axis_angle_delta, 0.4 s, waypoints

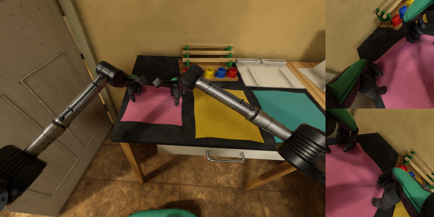R 593 -87 816, 2 0 -100, 100 8 2, 41, tips 15 12 124, 21 72 125, 4 63 126, -12 62 121, -28 62 109. L 616 91 816, 0 -1 -100, -95 32 0, 38, tips 14 -21 125, 21 -65 125, 4 -81 126, -13 -58 122, -28 -65 109. Base. Head -3 42. Camera 141 -4 1280, 64 -4 -76, -5 -100 1

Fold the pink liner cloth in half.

right position: -0.1 -0.1 -0.4; rotation: -0.23 0.97 -0.08 0.4; gripper: 0.0; thumb: 0.3 3.6 -0.8; index: -0.1 -1.6 -0.4; middle: 0.0 -1.0 -0.4; ring: 0.0 -0.2 0.0; little: 0.0 0.2 0.0
left position: 0.1 0.1 -0.4; rotation: 0.45 0.88 0.15 0.1; gripper: 0.0; thumb: 0.3 -3.2 -1.0; index: -0.1 1.6 -0.5; middle: 0.0 0.9 -0.2; ring: 0.0 -0.9 -0.1; little: 0.0 -0.4 0.0
base: 0.0 0.0 0.0
